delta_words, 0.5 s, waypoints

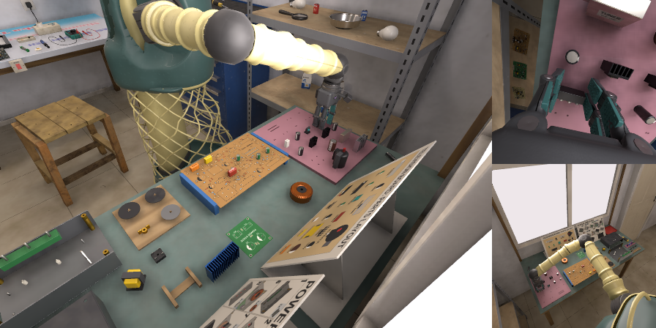R 313 603 914, 0 100 0, -73 0 -68, 45. Base. Camera 629, 0 68 74, 100 0 0

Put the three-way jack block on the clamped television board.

R left 3 up 40 near 1 close 7 B500500500
